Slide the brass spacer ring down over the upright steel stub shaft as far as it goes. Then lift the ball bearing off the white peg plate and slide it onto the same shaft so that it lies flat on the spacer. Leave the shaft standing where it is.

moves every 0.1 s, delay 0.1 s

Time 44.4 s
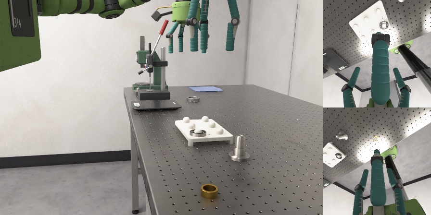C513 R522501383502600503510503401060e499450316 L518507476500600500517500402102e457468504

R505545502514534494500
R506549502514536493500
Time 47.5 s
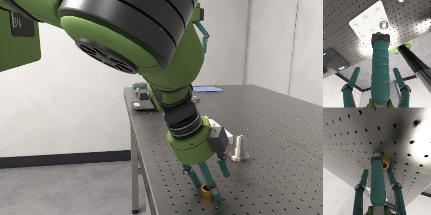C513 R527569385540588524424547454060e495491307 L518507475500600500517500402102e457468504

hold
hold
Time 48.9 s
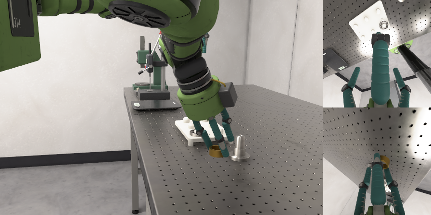C513 R533549395540588525425547453040e500481313 L518507475500600500517500402102e457468504

R537493566500496500500
R537497566500496500500
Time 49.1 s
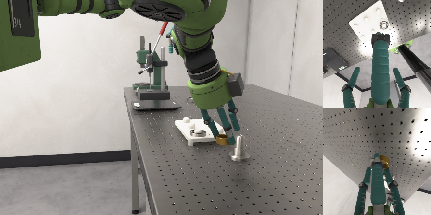C513 R539547404539588526426547451040e503480323 L518507475500600500517500402102e457468504

R536500565500496499500
R533504560501496499500
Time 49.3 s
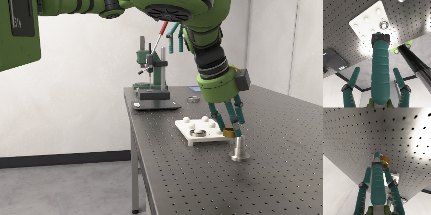C513 R544546414538589526427546450040e504480333 L518507475500600500517500402102e457468504

R529507552
R520513536501498499500
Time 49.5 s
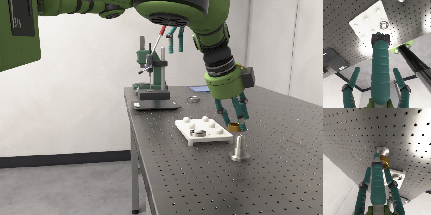C513 R549546424537589527428546448040e504481344 L518507475500600500517500402102e457468504

R512517521
R506515509
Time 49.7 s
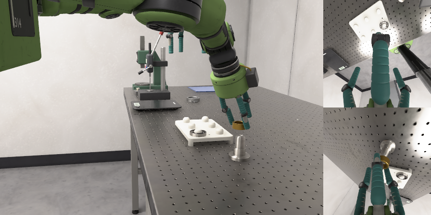C513 R553547431537589528429546447040e503483353 L518507476500600500517500402102e457468504

hold
hold
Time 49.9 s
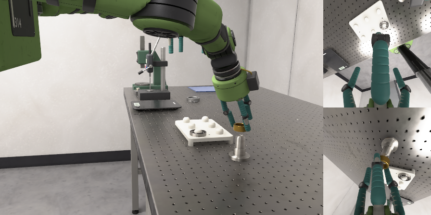C513 R554550433537588528429547447040e502484356 L518507476500600500517500402102e457468504

hold
hold
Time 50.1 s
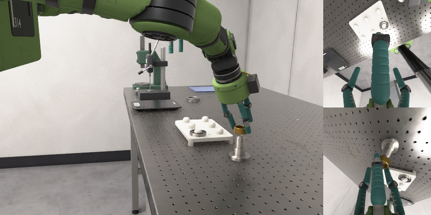C513 R555551433538588528429547447040e502485357 L518507475500600500517500402102e457468504

hold
hold
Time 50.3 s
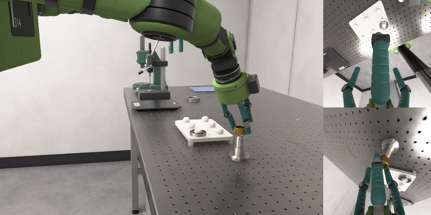C513 R555551433538588528429547447040e502485357 L518507475500600500517500402102e457468504

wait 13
R500503500
R500507499
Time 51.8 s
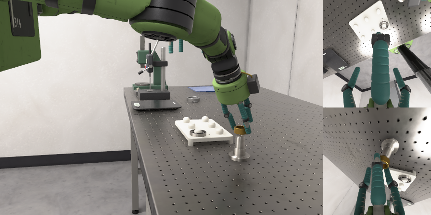C513 R555551433538588528429547447040e502485357 L518507475500600500517500402102e457468504

R500512499
R500516500
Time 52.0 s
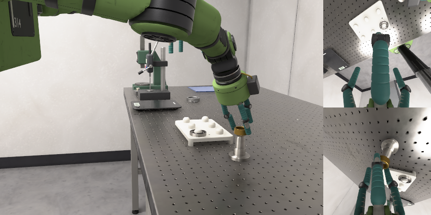C513 R555552433538588528429547447040e502486357 L518507475500600500517500402102e457468504

R500518500
R499519500
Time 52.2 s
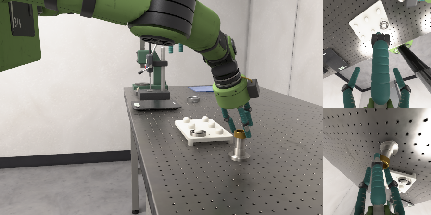C513 R555555433538588528429547447040e501487357 L518507475500600500517500402102e457468504

R500519500
R500518500
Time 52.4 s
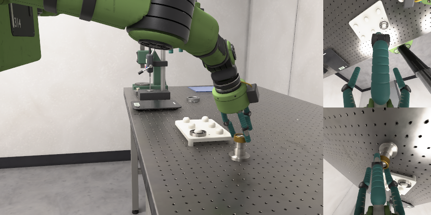C513 R555557433538588528429547447040e501488358 L518507475500600500517500402102e457468504

R500514500
hold
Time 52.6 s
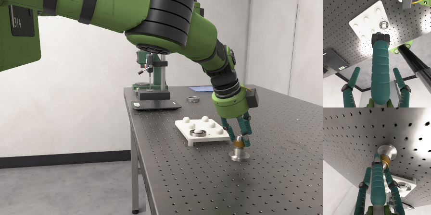C513 R555560433538588528429547447040e500490358 L518507475500600500517500402102e457468504

hold
hold
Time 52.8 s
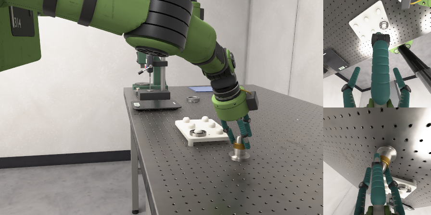C513 R555561433538588528429547447040e500491359 L518507475500600500517500402102e457468504

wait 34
R500501500500499500520 L500500500500500500476
hold
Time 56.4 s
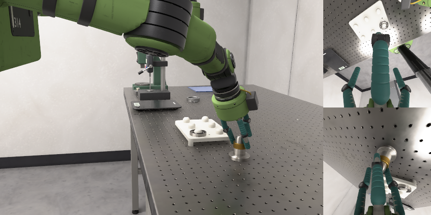C513 R555561433538588528429547447040e500491359 L518507475500600500517500402102e457468504

hold
R500499500500500500500
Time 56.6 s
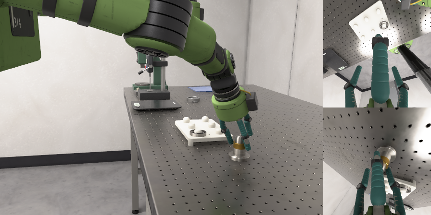C513 R554562433537588529430547447060e500491359 L518507475500600500517500401085e457468504

hold
hold
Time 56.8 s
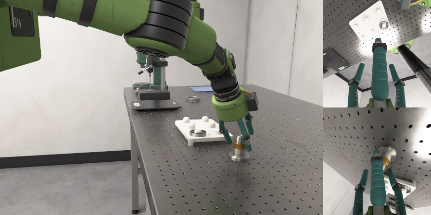C513 R555562433537588529430547447061e500491359 L518507475500600500517500402078e457468504

R500493500 L502504499502506499500
R500481500 L505511496505518496500
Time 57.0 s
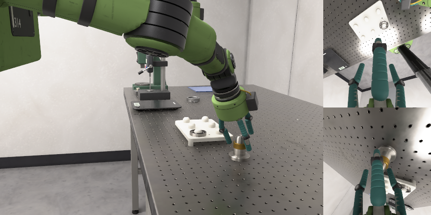C513 R554562433537588529430547447061e500491359 L518507475500600500517500402078e457468504

R500468498 L508520492507529494500
R499457494 L511526489509537492500
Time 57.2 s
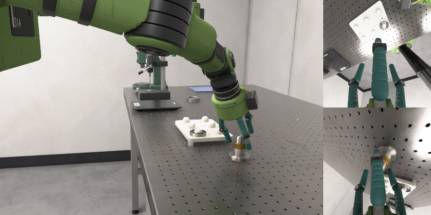C513 R554560433538588528430547447061e500490358 L519508475501600501513501401078e457468504

R495454482 L512529487510540492500
R490456466 L512531487511541491500
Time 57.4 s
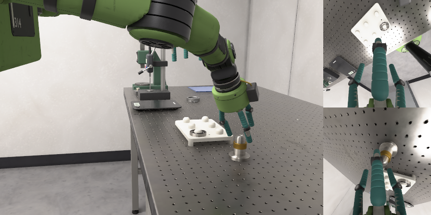C513 R554554433538588529430547447061e501487356 L520512474505600505495505400078e457469504

R485461450 L512531487511542491500
R482467439 L512531487511542491500
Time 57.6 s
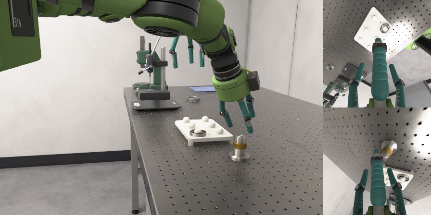C513 R553547429538588529430547447061e503483351 L522516472511599509474512404078e458471504

R480470434 L511530488510542491500e494511504
R480472433 L510529488510542491500e494510504
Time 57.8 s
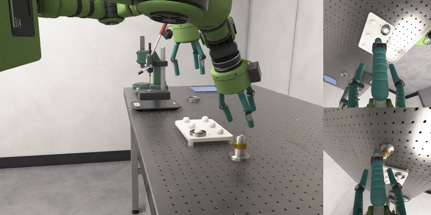C513 R551542421538588529430548447061e505479340 L524521470518598512455519413078e457474504

R479473433 L510529490510541491500e491509506
R479474433 L509528490510541491500
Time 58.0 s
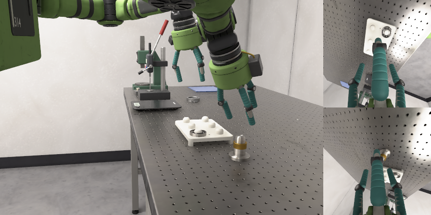C513 R548537411538588529430548447061e504476329 L526525468525596512438525426078e457475504

R479474433 L509527491510541491500
R480475434 L508527491511542491500
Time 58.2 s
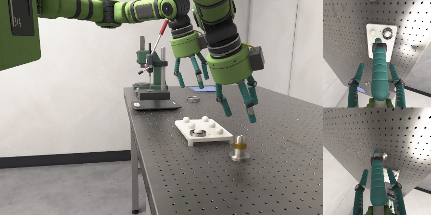C513 R545533401538588529430548447061e502473319 L527530467531594511425532442078e455477505

R482477440 L507527491510540491500
R485481451 L506527492509537492500
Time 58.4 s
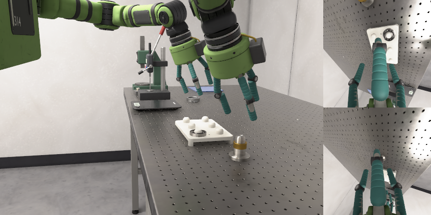C513 R543529391538588529430548447061e499471308 L529534466538592509416538461078e454478506

R489486465 L506532493507528493500
R494492480 L506542494504518496500
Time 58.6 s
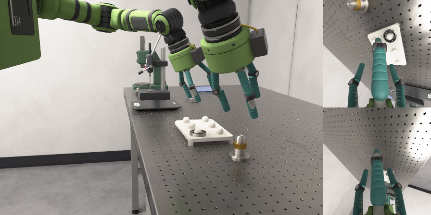C513 R540526382538588529430548447061e495469300 L530538464543590505412543481078e452480507

L505547494
L504548496
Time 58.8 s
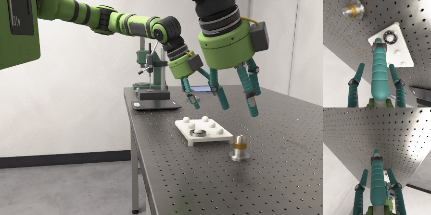C513 R539524378538588529430548447061e492469296 L531543463546589502412546494078e452482507

L502538498
L500524499
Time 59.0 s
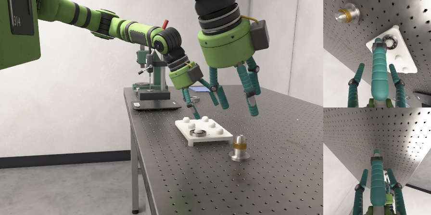C513 R538524377538588529430547447061e492469296 L531551462547589501412547497078e452486505

hold
hold
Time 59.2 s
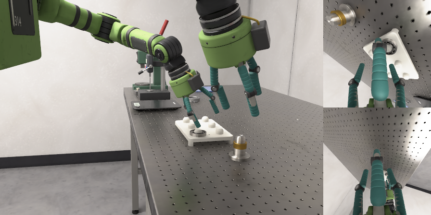C513 R539524377537588529430547447061e492469296 L532556462546589501412546497078e453488505

hold
hold
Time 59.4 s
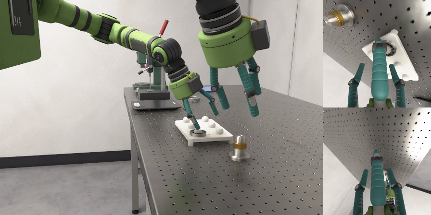C513 R539524377538588529430547447061e492469296 L531556462547588501412547497078e453489505

hold
L500506500e503499499
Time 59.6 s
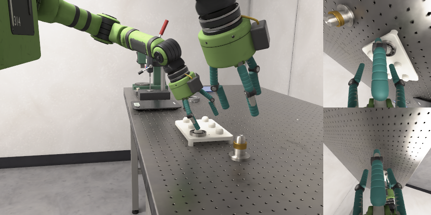C513 R539524377538588529430547447061e492469296 L531557462547588501412547497078e453489505

Re500499500 L500513500
L500518500
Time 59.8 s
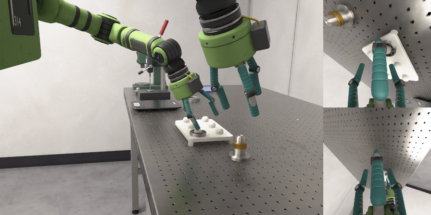C513 R539524377537588529430547447061e492469296 L531557462547588501412547497078e453489505

L501518500
hold
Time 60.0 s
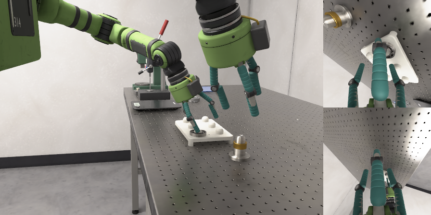C513 R539524377538588528430547447061e492469296 L531559462547588501412547497078e453489504

hold
L500503500
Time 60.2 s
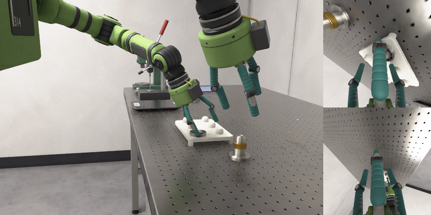C513 R539524377537588528430547447061e492468296 L532562462547588501412547497078e454490504

hold
hold
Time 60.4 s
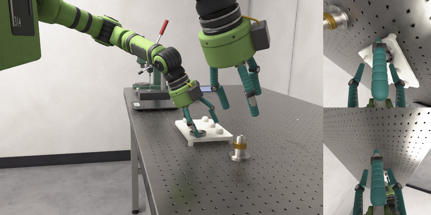C513 R539524377537588528430547447061e492468296 L532562462547588501412547497078e454490503

hold
L500500500500500500479
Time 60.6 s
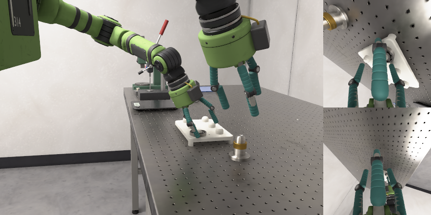C513 R539524377537588529430547447061e492468296 L532563462547588501412547497078e454490503

hold
hold
